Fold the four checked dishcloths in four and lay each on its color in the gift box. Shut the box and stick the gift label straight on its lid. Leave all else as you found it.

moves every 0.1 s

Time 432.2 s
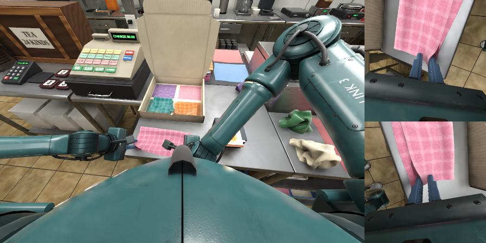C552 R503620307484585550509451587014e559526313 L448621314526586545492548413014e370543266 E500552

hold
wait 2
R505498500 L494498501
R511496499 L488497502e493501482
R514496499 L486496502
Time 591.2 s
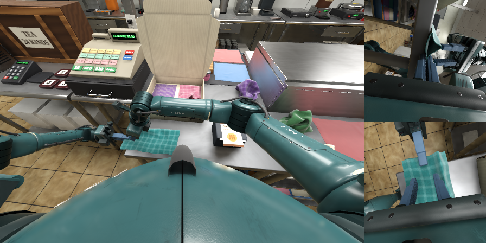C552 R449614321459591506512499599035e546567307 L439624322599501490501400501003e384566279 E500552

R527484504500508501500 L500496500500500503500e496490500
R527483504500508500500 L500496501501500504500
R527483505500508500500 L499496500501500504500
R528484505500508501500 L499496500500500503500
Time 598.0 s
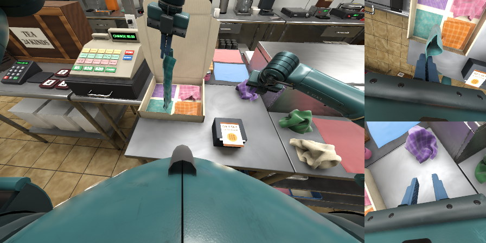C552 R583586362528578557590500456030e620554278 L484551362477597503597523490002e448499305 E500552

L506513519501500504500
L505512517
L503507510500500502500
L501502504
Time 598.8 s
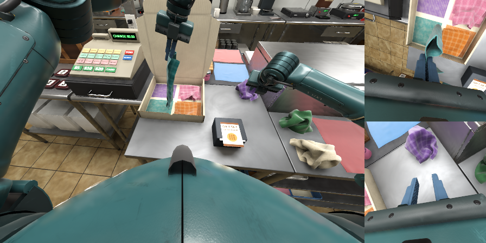C552 R583586362528578557590500456030e620554278 L487556369472596503596528490002e457507307 E500552

hold
hold
hold
hold
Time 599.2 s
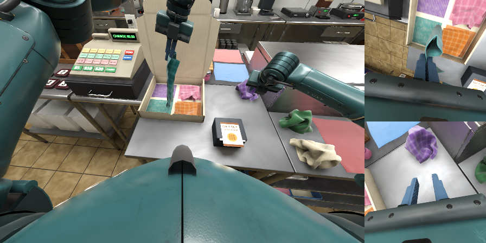C552 R583586362528578557590500456030e620554278 L487556368473596503596528490002e457507307 E500552

hold
hold
hold
hold
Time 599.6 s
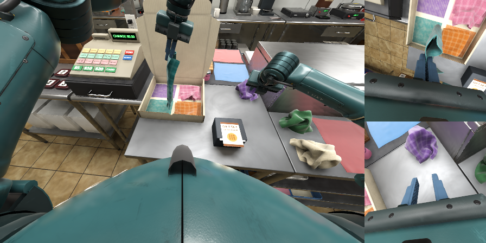C552 R583586362528578557590500456030e620554278 L487556368473596503596528490002e457507307 E500552

hold
hold
hold
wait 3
L500501500
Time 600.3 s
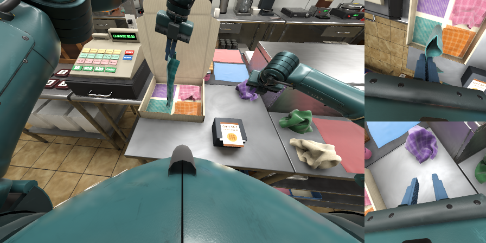C552 R583586362528578557590500456030e620554278 L487556368473596503596528490002e457507307 E500552

L501504499
L502508499
L502510499
L502511499
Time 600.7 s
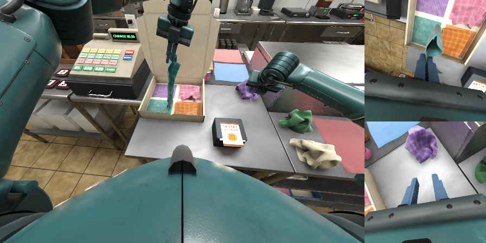C552 R583586362528578557590500456030e620554278 L487559368472596503596528490002e457507307 E500552

L502511499
L502511499
L500509499
L499508500
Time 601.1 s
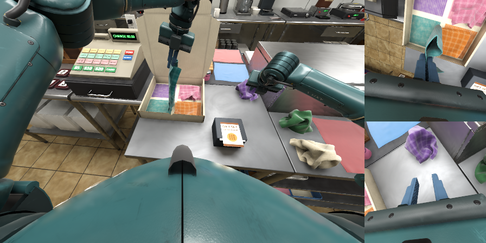C552 R583586362528578557590500456030e620554278 L488564368473596503596528490002e456508308 E500552

L498508500
L498509500
L495508501e496498500
L492506500
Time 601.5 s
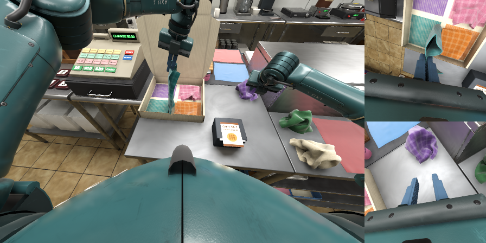C552 R583586362528578557590500456030e620554278 L487568368472596503596528490002e454509309 E500552

L491504500
L491505500
L491505501
L492506501
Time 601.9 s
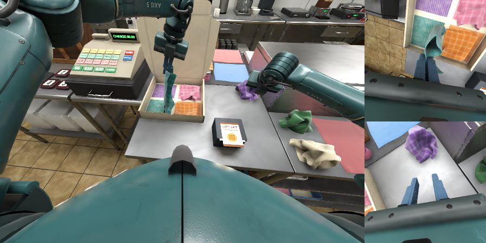C552 R583586362528578557590500456030e620554278 L483570368472596503596528490002e451508309 E500552

L492506501
L492506501
L492506501
L492506501
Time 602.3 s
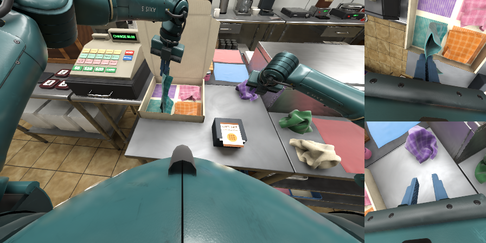C552 R583586362528578557590500456030e620554278 L479573368473596503596528490002e448509309 E500552

L490507502
L489508502
L489509501
L489509500e486507502
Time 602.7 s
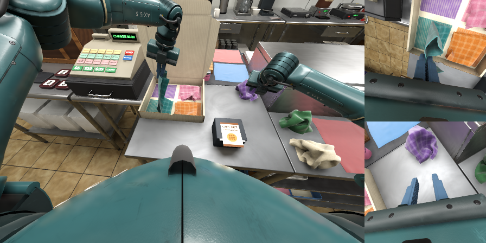C552 R583586362528578557590500456030e620554278 L475576369473596503596528490002e444510310 E500552

L489509501
L490510501
L491510501
L491509501500500501500
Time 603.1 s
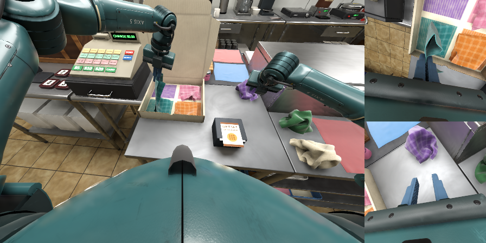C552 R583586362528578557590500456030e620554278 L470580369473596503596528490002e440512311 E500552

L491509501
L491510501500500501500
L491510501
L491509502
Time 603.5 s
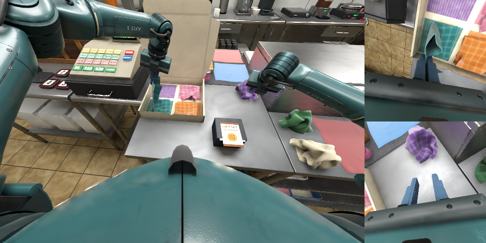C552 R583586362528578557590500456030e620554278 L466584370471596503595529490002e437514311 E500552

L491509502501500501500
L492510501
L492510500500500501500
L492510500
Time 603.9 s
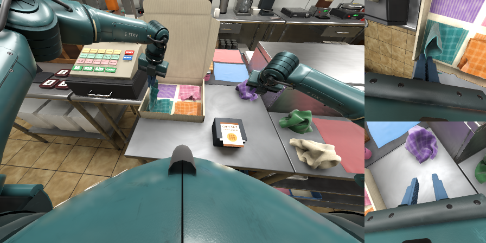C552 R583586362528578557590500456030e620554278 L463588370470595504595530491002e435515311 E500552

L492510501e492510502
L492510501e491511502
L491511501500500501500
L492511501
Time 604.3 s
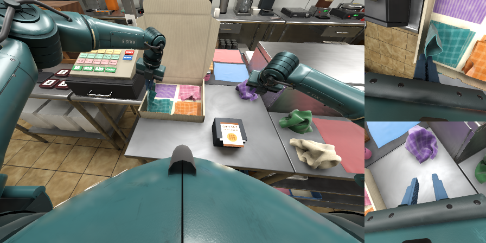C552 R583586362528578557590500456030e620554278 L459593371470595503595530491002e432519312 E500552

L495506501
L498502500
hold
hold
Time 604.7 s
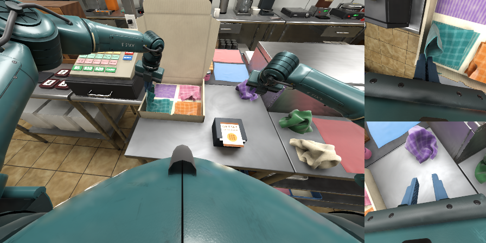C552 R583586362528578557590500456030e620554278 L458595371469595503595531491002e432520312 E500552

hold
L501504501500500502500
L502508501500500503500
L502510501501500503500
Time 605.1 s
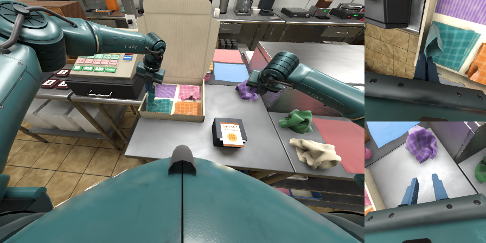C552 R583586362528578557590500456030e620554278 L458596371467594503594533491002e433521313 E500552

L501509502501500503500
L500509501500500503500
L501509501500500503500e505510502
L504508500501500503500e505511503
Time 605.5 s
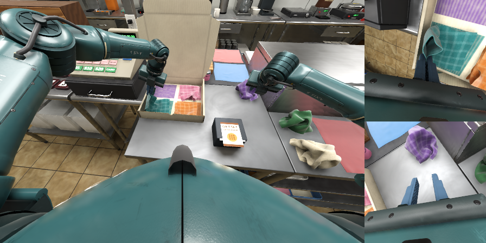C552 R583586362528578557590500456030e620554278 L458600372463593504593537491002e436524314 E500552

L507508499501500503500e508510503
L508508499500500503500
L508508499500500503500
L509509499500500503500
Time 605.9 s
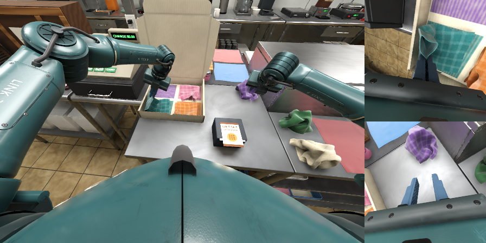C552 R583586362528578557590500456030e620554278 L462604371459591504591541491002e440528314 E500552

L510508500501500503500
L509508500501500503500
L508508500500500503500
L509508500500500503500
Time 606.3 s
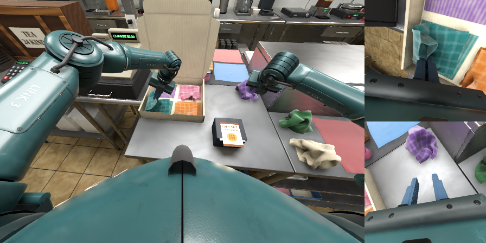C552 R583586362528578557590500456030e620554278 L466608371455589505589545491002e446532315 E500552

L508507499
L505505499
L501502500500500501500
hold
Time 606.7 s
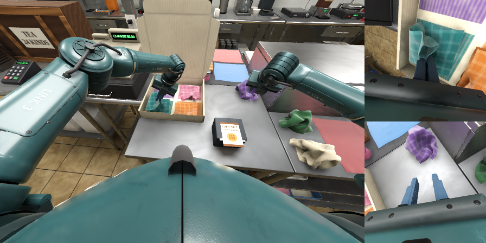C552 R583586362528578557590500456030e620554278 L468610371454588505588547492002e449534314 E500552

hold
hold
hold
L503503500500499501500
L506506500500498502500
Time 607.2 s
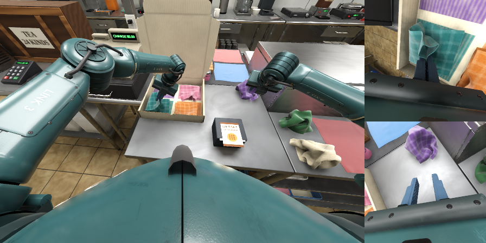C552 R583586362528578557590500456030e620554278 L468610371453588505588547492002e451535314 E500552

L508508500500498502500
L508508501501498502500
L508508500501497503500e516517497
L508507500500497503500e517519495
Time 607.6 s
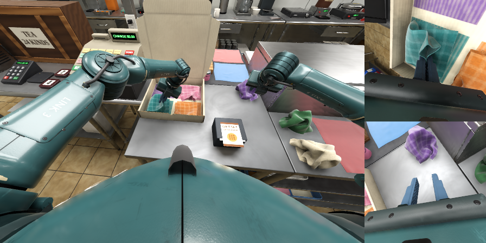C552 R583586362528578557590500456030e620554278 L472613371450586503586550496002e457541313 E500552

L508507501500497503500e521519493
L508507501e522519493
L509508501501498503500e529523488
L507507499501497503500e534524485
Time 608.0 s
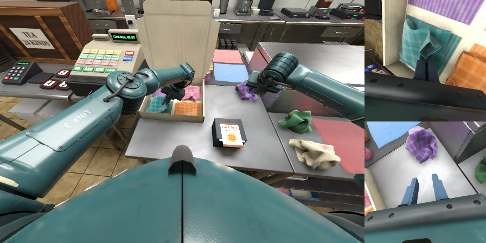C552 R583586362528577557590500456030e620554278 L475617372447585501585553499002e468550309 E500552

L505505498e523517489
hold
L499500500500500500500
hold
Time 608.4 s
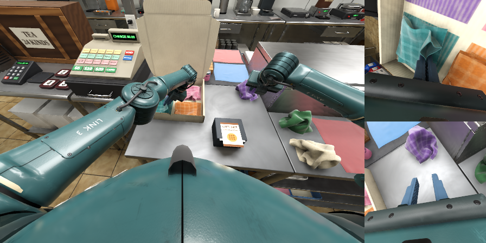C552 R583586362528578557590500456030e620554278 L476618371445584501584555501002e473554306 E500552

L500499500500500500515e505503498
L500499500e502501500
L500499499e495498504
L499497501e495496504
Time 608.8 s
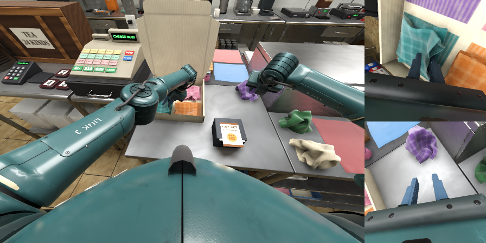C552 R583586362528578557590500456030e620554278 L476618371445584501584555500017e473554306 E500552

hold
hold
hold
hold
hold
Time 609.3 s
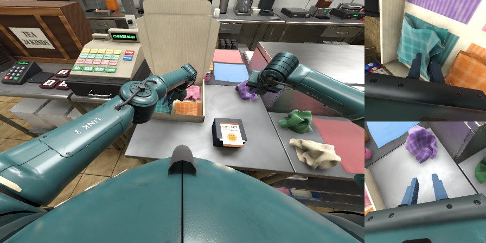C552 R583586362528578557590500456030e620554278 L476617371445584501584555501017e472553307 E500552

L507498498500500495500
L513495497500500490505
L510491497500500490500
L506490497500501493500
